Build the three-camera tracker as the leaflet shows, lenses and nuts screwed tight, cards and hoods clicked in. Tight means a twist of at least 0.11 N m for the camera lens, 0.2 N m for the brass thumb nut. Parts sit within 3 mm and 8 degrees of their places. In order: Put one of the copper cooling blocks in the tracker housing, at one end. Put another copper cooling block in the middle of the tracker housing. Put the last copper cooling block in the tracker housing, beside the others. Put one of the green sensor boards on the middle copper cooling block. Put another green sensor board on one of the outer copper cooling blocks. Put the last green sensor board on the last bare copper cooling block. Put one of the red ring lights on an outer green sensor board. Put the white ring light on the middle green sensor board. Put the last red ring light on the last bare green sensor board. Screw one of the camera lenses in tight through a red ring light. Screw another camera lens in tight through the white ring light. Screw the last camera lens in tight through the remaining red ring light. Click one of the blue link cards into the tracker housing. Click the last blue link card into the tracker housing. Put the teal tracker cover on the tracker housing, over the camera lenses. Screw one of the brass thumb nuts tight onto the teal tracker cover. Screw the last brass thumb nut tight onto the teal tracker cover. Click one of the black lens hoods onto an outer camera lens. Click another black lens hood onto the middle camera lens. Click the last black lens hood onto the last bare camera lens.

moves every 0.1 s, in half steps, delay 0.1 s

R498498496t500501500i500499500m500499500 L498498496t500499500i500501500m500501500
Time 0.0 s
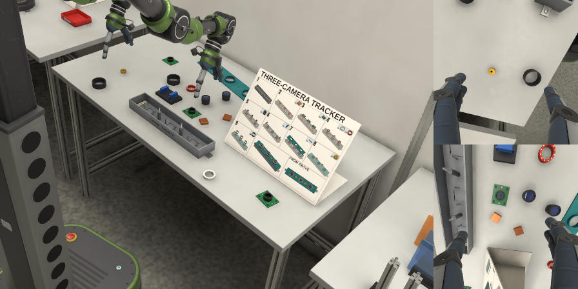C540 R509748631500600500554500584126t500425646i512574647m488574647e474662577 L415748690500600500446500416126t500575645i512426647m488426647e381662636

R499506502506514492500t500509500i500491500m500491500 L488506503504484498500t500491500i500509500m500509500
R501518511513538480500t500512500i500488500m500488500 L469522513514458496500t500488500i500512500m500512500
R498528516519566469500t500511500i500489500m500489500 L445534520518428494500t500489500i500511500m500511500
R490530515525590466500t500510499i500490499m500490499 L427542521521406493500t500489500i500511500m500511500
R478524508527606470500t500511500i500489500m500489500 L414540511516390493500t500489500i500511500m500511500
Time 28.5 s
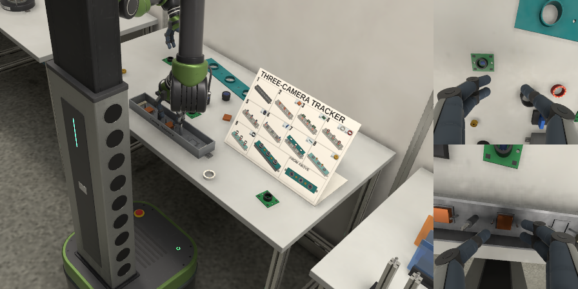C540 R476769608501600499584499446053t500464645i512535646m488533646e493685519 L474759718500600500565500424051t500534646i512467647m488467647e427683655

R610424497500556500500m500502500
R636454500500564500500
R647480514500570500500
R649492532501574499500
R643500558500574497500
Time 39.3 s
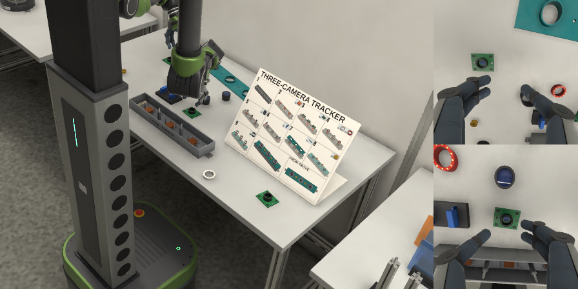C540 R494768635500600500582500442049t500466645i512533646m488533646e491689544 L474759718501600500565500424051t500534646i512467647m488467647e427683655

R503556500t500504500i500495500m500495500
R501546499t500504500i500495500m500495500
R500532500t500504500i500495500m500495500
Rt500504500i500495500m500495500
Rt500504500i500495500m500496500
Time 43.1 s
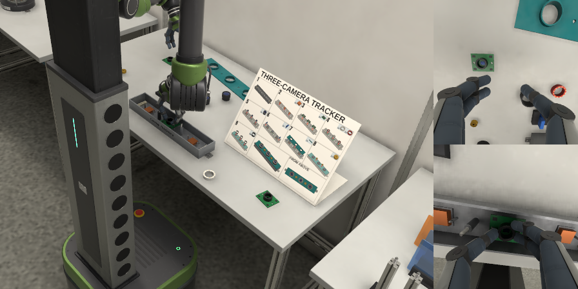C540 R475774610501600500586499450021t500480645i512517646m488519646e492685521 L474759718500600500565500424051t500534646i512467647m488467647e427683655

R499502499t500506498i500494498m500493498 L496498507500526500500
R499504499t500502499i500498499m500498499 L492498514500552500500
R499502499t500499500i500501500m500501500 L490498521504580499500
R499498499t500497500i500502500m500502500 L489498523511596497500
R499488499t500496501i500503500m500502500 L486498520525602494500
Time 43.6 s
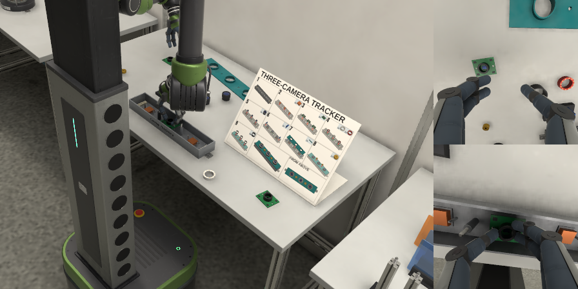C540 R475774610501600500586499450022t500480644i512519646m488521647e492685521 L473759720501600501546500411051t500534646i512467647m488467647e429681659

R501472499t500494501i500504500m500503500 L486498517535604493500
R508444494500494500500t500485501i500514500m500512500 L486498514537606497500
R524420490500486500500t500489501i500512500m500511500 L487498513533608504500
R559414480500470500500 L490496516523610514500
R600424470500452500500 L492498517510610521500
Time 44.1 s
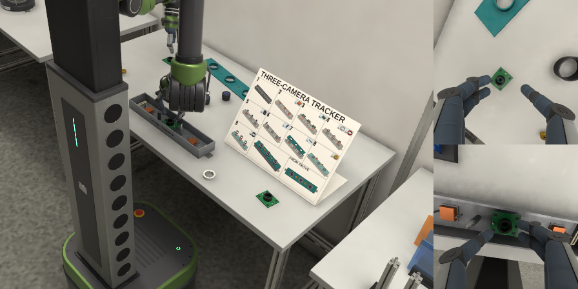C540 R476769610501600500587499451040t500470645i512527647m488528647e491685519 L471759724510598517481518403051t500534646i512467647m488467647e430682656

R631446462500436500500t500499500 L493500521494610528500
R646466459501426499500 L493502521480606531500
R648482456510422490500 L493502521476604530500
R646492450518418482500 L493502518479604524500
R640498439524414470500 L492504514486608517500
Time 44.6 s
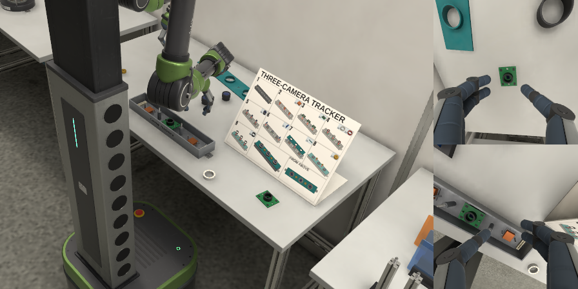C540 R502756603502600503600499493051t500466646i512533647m488534647e479685524 L469759729506600508413509452051t500534646i512467647m488467647e437678663

R634500428521412459500 L490508513493612510500
R629500413507408453500 L490512510499614504500
R624500404491406452500 L490516510501616501500
R619500392473406462500 L493520510501616501500
R613502384459406476500 L494524508503614500500
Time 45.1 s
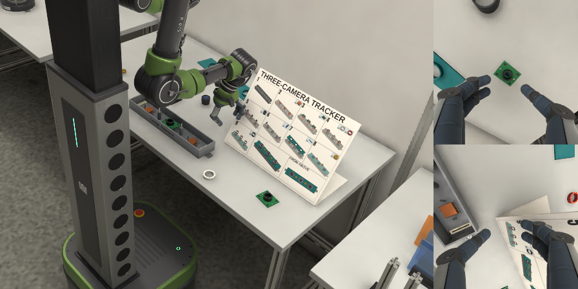C540 R530756589519596522582472551051t500466646i512533647m488534647e471685529 L468762732500600499404501528051t500534646i512467647m488467647e437679660

R603500377453408499500 L496526507503604500500
R593500370451410518500 L497524503503588500500
R580500363460414528500 L497516500501560499500
R572500357472418528500
R566504351482422518500
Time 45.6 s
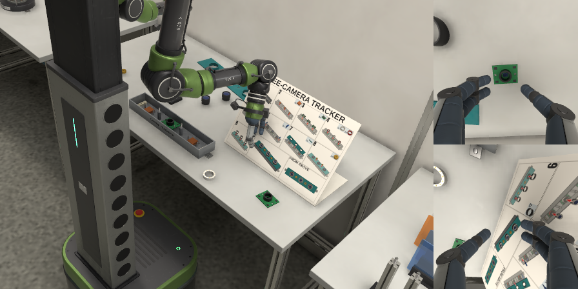C540 R550756567513599509537487592051t500466646i512533647m488534647e475687539 L467766734499600500441500581051t500534646i512467647m488467647e431684651

R562508350487428510500
R553514367492440503500
R544520391493452499500
R528516432
R514510463497484497500
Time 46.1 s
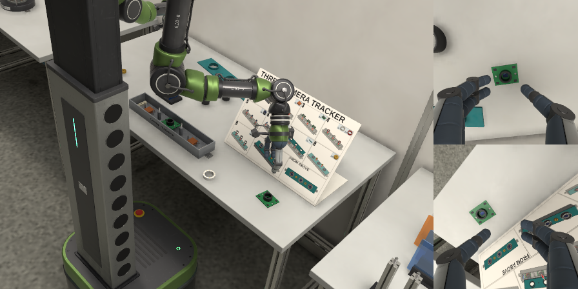C540 R563758537499600502485498599051t500466646i512533647m488534647e477688546 L467767733500600500449500586051t500534646i512467647m488467647e430684650

R506504486
hold
hold
hold
L499522499t500495500i500505500m500505500
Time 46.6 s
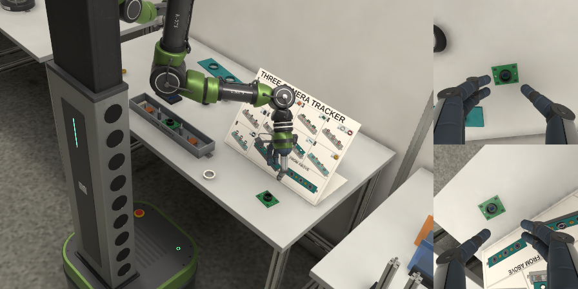C540 R565759532499600501478499598051t500466646i512533647m488534647e477688547 L467767734500600500449500586051t500534646i512467647m488467647e430684650

L499544499
L499558499t500495500i500505500m500505500
L499556499t500494500i500505500m500505500
L500544500t500494500i500505500m500505500
L499532499t500494500i500505500m500505500
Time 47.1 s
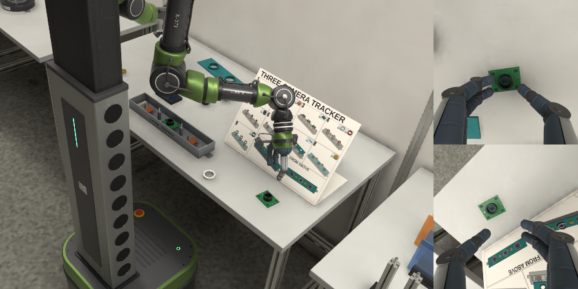C540 R565759532500600501478499598051t500466646i512533647m488534647e477688547 L467776733500600500449500586037t500527646i512473647m488473647e432683653

Lt500494500i500505500m500505500
Lt500494500i500505500m500505500
Lt500494500i500505500m500505500
L499500499t500494500i500506500m500505500
Lt500497499i500502499m500502499
Lt500494497i500505498m500505498
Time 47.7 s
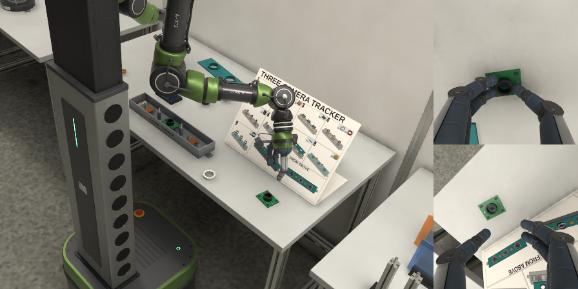C540 R565759532500600501478499598051t500466646i512533647m488534647e477688547 L467779734500600500449500586023t500520646i512479647m488480647e433682655

Lt500490495i500508497m500508497
Lt500488495i500509497m500509497
Lt500489496
hold
hold
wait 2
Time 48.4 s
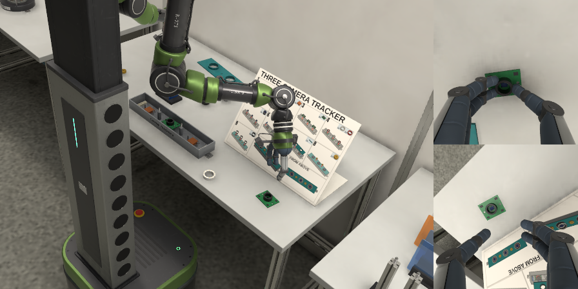C540 R565759532500600501478499598051t500466646i512533647m488534647e477688547 L467779734500600500449500586022t500518645i512480646m488480646e433682655

hold
L499486499
L499472496
L496452479
L493438453
L487438411
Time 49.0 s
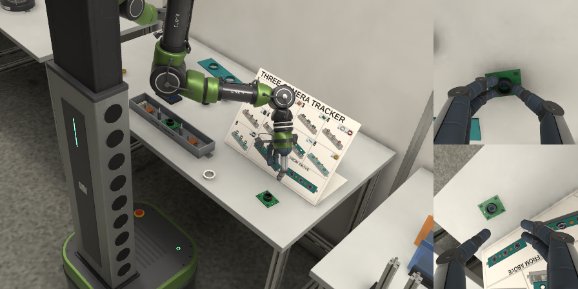C540 R565759532500600501478499598051t500466646i512533647m488534647e477688547 L467774732500600500449500586022t500518645i512480647m488480646e432683653

L481446371
L477462344
L476474332
L474486330
L474494330
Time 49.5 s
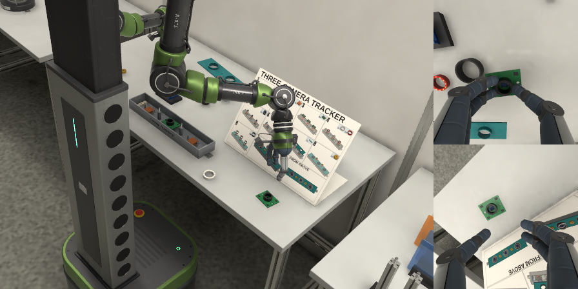C540 R565759532500600501478499598051t500466646i512533647m488534647e477688547 L463765705500600501449500586022t500518645i512480647m488480646e417689630

L474498330
L474500330
L473500329
L473502329496500499500
L476504329
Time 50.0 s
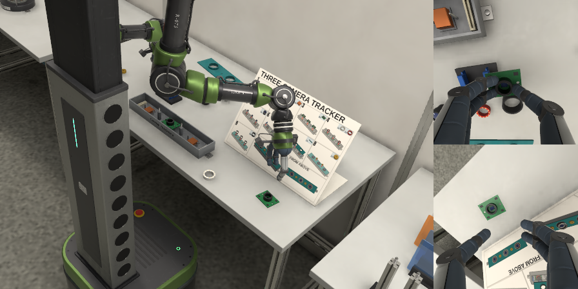C540 R565759532500600501478499598051t500466646i512533647m488534647e477688547 L459765673500600501449499586022t500518645i512480647m488480646e396687615

L476506332
L476512343
L477516361
L480528401
L487534439
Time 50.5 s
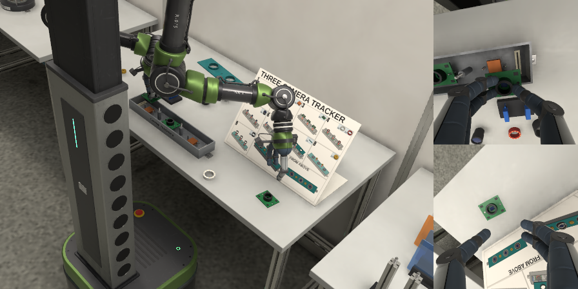C540 R565759532500600501478499598051t500466646i512533647m488534647e477688547 L454767638501600500449500586022t500518645i512480647m488480646e381683626

L494528469
L497516486
hold
hold
hold
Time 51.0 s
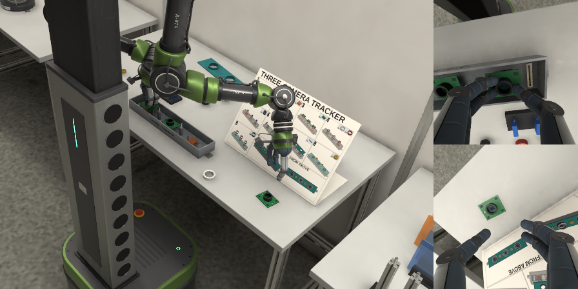C540 R565759532500600501478499598051t500466646i512533647m488534647e477688547 L453771632501600499449501586022t500518645i512480647m488480646e383684631

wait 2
L500504500
L500508500500502500500
L500512500
L499512499
L499512499
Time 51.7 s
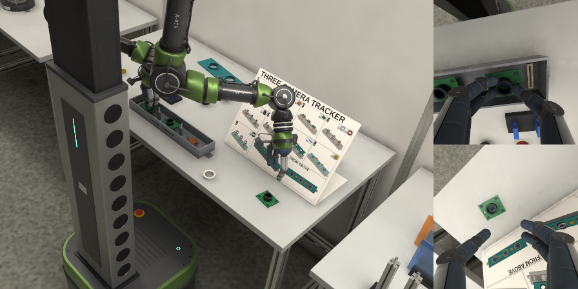C540 R565759532500600501478499598051t500466646i512533647m488534647e477688547 L453772632501600499449501586022t500518645i512480647m488480646e383684631

L499512499
Lt500491497i500509497m500509497
L500504500
hold
hold
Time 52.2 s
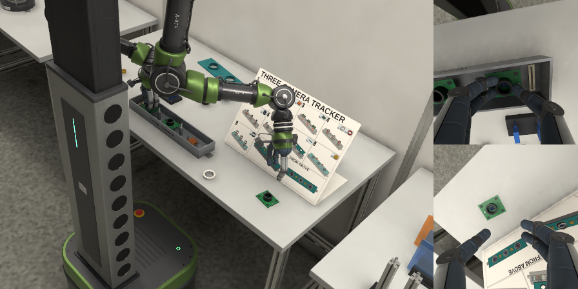C540 R565759532500600501478499598051t500466646i512533647m488534647e477688547 L453774632501600499449501586021t500518645i512480646m488480646e384684630

R490500482500480500500 L497504500t500495499i500505499m500505499
R483502463500458500500 Lt500500499i500501500m500501500
R474512449500434500500 L497502500t500502500i500499500m500499500
R476524448499420499500 L497498500t500503500i500498499m500497499
R480538460500420497500 L497488500t500505501i500497500m500496500
